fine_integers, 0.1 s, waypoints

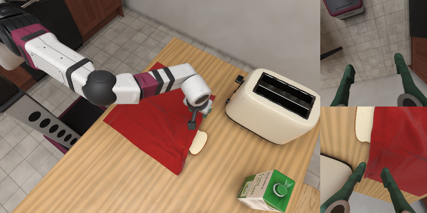R 281 -697 93, 26 -8 -96, -5 99 -9, 40. L 562 212 87, 0 0 -100, 0 100 0, 100. Camera -46 -757 730, 36 27 -89, 58 -82 -1
28148,-69723,9252,-896,28792,-1239,4000,56207,21182,8667,5,31414,16,10000

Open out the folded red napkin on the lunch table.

35059,-69175,7234,2983,27968,-982,4000,56210,21134,8646,8,31420,3,10000
